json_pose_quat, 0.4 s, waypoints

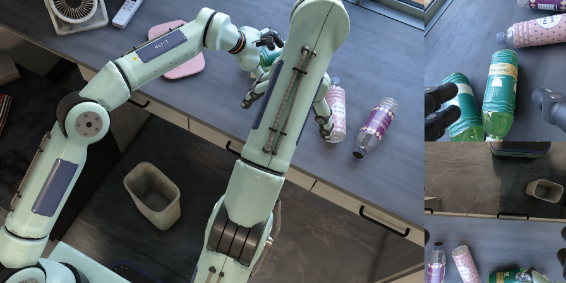R 617 -174 1172, 0 0 -100, 0 100 0, 152, tips 0 -92 177, 15 90 178, -15 90 178. L 873 -57 988, 51 -47 -72, -84 -47 -28, 88, tips 0 56 177, 15 -54 178, -15 -54 178. Camera 134 -243 1940, 40 21 -89, 48 -88 1
{"right": {"position": [0.617, -0.174, 1.172], "rotation": [0.002, 0.000, 1.000, 0.000], "gripper": 0.152, "thumb": [0.000, -0.092, 0.177], "index": [0.015, 0.090, 0.178], "middle": [-0.015, 0.090, 0.178]}, "left": {"position": [0.873, -0.057, 0.988], "rotation": [0.062, 0.773, -0.513, 0.368], "gripper": 0.088, "thumb": [0.000, 0.056, 0.177], "index": [0.015, -0.054, 0.178], "middle": [-0.015, -0.054, 0.178]}}

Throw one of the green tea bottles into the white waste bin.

{"right": {"rotation": [0.001, 0.000, 1.000, 0.000]}, "left": {"position": [0.891, -0.081, 0.961], "rotation": [0.059, 0.767, -0.517, 0.375], "index": [0.015, -0.055, 0.178], "middle": [-0.015, -0.055, 0.178]}}
